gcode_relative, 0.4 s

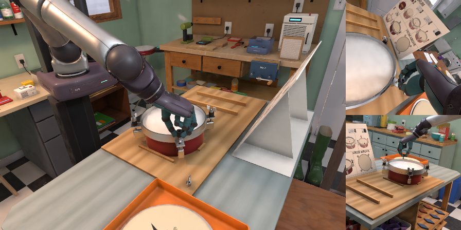R 671 33 121, 0 0 -100, 59 81 0, 8, tips 15 36 124, 24 60 125, 6 58 124, -10 43 56, -22 42 51. Base. Camera 1039 -318 469, -64 58 -50, 69 72 -5

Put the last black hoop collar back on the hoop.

G91 G1 X-0.4 Y0.7 Z-5.0 A0.0 B0.0 C0.0 S0.0
